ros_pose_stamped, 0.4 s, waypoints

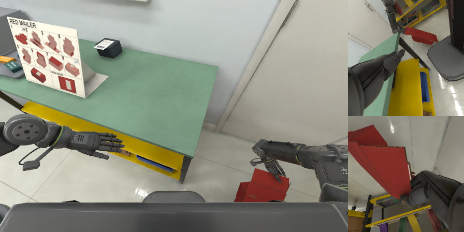R 243 -537 521, -89 -41 -20, 38 -41 -83, 0, tips 13 32 104, 18 41 104, 3 42 104, -10 43 101, -23 42 91. L 286 273 795, -1 6 -100, -17 98 7, 25, tips 47 -87 62, 23 -120 81, 4 -129 86, -15 -121 82, -33 -103 72. Base. Head 0 54. Camera 125 0 1252, 58 0 -81, 0 -100 0
right_pose: {position: {x: 0.2430, y: -0.5367, z: 0.5209}, orientation: {x: -0.581, y: -0.514, z: 0.605, w: 0.179}}
right_gripper: {position: 0.0000}
right_thumb: {thumb_x: 0.0131, thumb_y: 0.0318, thumb_z: 0.1038}
right_index: {index_x: 0.0177, index_y: 0.0413, index_z: 0.1043}
right_middle: {middle_x: 0.0030, middle_y: 0.0424, middle_z: 0.1041}
right_ring: {ring_x: -0.0099, ring_y: 0.0426, ring_z: 0.1005}
right_little: {little_x: -0.0228, little_y: 0.0416, little_z: 0.0914}
left_pose: {position: {x: 0.2856, y: 0.2730, z: 0.7955}, orientation: {x: 0.087, y: -0.996, z: -0.033, w: 0.004}}
left_gripper: {position: 0.0247}
left_thumb: {thumb_x: 0.0466, thumb_y: -0.0873, thumb_z: 0.0623}
left_index: {index_x: 0.0227, index_y: -0.1201, index_z: 0.0812}
left_middle: {middle_x: 0.0036, middle_y: -0.1289, middle_z: 0.0860}
left_ring: {ring_x: -0.0146, ring_y: -0.1213, ring_z: 0.0821}
left_little: {little_x: -0.0332, little_y: -0.1029, little_z: 0.0717}
base: {forward: 0.0000, left: 0.0000, turn_left: 0.000}
head: {pan: -0.001, tilt: 0.949}

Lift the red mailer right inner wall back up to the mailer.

right_pose: {position: {x: 0.2424, y: -0.5372, z: 0.5224}, orientation: {x: -0.582, y: -0.514, z: 0.605, w: 0.178}}
right_thumb: {thumb_x: 0.0164, thumb_y: 0.0649, thumb_z: 0.0848}
right_index: {index_x: 0.0159, index_y: 0.0206, index_z: 0.0916}
right_middle: {middle_x: 0.0037, middle_y: 0.0373, middle_z: 0.1016}
right_ring: {ring_x: -0.0099, ring_y: 0.0423, ring_z: 0.0994}
right_little: {little_x: -0.0226, little_y: 0.0406, little_z: 0.0905}
left_pose: {position: {x: 0.2854, y: 0.2730, z: 0.7973}, orientation: {x: 0.082, y: -0.996, z: -0.030, w: 0.001}}
left_gripper: {position: 0.0246}
left_thumb: {thumb_x: 0.0459, thumb_y: -0.0872, thumb_z: 0.0627}
left_index: {index_x: 0.0223, index_y: -0.1210, index_z: 0.0809}
left_middle: {middle_x: 0.0036, middle_y: -0.1298, middle_z: 0.0852}
base: {forward: 0.0000, left: -0.0003, turn_left: 0.001}
head: {pan: -0.003, tilt: 0.948}
